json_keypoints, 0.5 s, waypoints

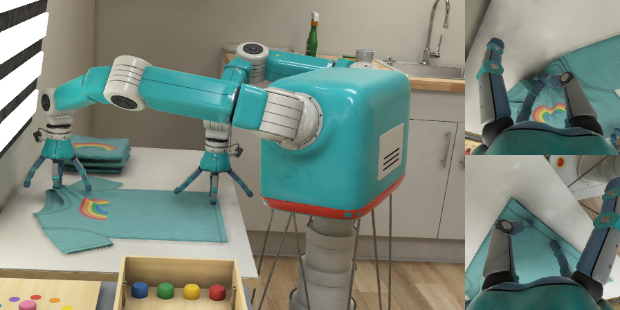R 305 79 754, 1 -1 -100, -54 84 -1, 42, tips 0 -28 123, 96 0 108, 0 27 123, -94 0 111. L 619 313 770, 0 1 -100, 55 -84 -1, 0, tips 0 7 120, 75 0 122, 0 -4 119, -75 0 122. Base. Camera -499 1511 1343, 45 -85 -28, -87 -49 8
{"right": {"points": [304.0, 80.2, 874.3, 321.9, 53.0, 754.8, 288.4, 104.8, 753.9], "thumb": [0.0, -28.0, 123.1], "index": [96.1, 0.0, 108.3], "middle": [0.0, 27.2, 123.2], "ring": [-93.6, 0.0, 110.9]}, "left": {"points": [618.8, 311.6, 890.0, 624.1, 304.4, 769.9, 613.1, 321.2, 770.1], "thumb": [0.0, 6.7, 120.4], "index": [75.1, 0.0, 122.1], "middle": [0.0, -4.4, 119.0], "ring": [-75.1, 0.0, 122.2]}, "base": [0.0, 0.0, 0.000]}

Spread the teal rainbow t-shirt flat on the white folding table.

{"right": {"points": [304.3, 80.3, 869.4, 316.8, 61.4, 749.7, 294.1, 96.5, 749.1], "thumb": [0.0, -17.9, 120.3], "index": [88.2, 0.0, 114.8], "middle": [0.0, 17.0, 120.3], "ring": [-87.2, 0.0, 116.0]}, "left": {"points": [618.8, 311.5, 889.9, 624.1, 304.5, 769.8, 613.2, 321.2, 770.0], "thumb": [0.0, -14.6, 103.0], "index": [75.4, 0.0, 122.0], "middle": [0.0, 25.5, 91.0], "ring": [-75.0, 0.0, 122.3]}, "base": [-0.1, 0.0, 0.000]}
